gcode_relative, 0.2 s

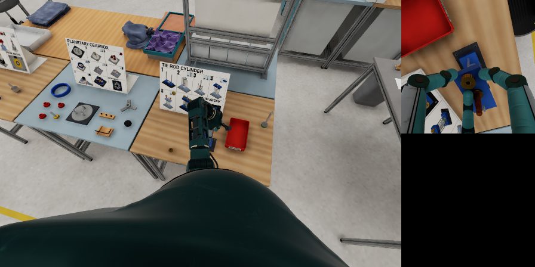R 546 58 958, 0 0 -100, -55 83 0, 41, tips 0 -29 152, 25 15 152, -25 14 152. Base. Camera 95 14 1720, 48 11 -87, 21 -98 0

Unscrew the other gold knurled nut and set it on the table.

G91 G1 X0.0 Y0.0 Z0.0 A-0.1 B-0.1 C-6.8 S41.9
